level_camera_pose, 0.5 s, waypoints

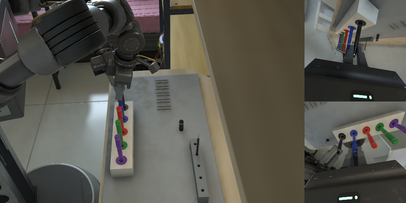R -130 676 736, -24 97 -1, 3 0 -100, 14. L -137 708 801, 39 49 -78, 89 0 45, 11. Base. Camera 1742, -3 70 72, 100 4 0
R468669434476597499503500400014 L466677450539549422589500545011 B500500500

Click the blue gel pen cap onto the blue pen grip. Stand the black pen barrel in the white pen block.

R467675434475597500503501400000 L466685450539549422589500545000
